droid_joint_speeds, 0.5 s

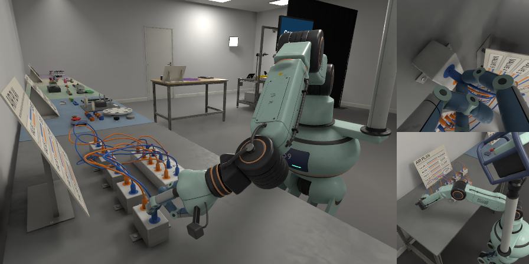R joints -25 63 60 -74 60 129, 709 120 79, 55 -63 -54, 23 -51 83, 15, tips 0 29 102, 11 1 143, -7 2 142. Torso joints 286. Base. Camera 876 538 390, -53 -80 -30, -84 55 1

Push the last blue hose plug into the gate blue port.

[0.00, 0.06, -0.04, -0.01, 0.00, 0.02, 0.87, 0.000, 0.000, 0.000, 0.000, 0.000, 0.000, 0.000, 0.000, 0.000, 0.000, 0.000, 0.000, 0.000]
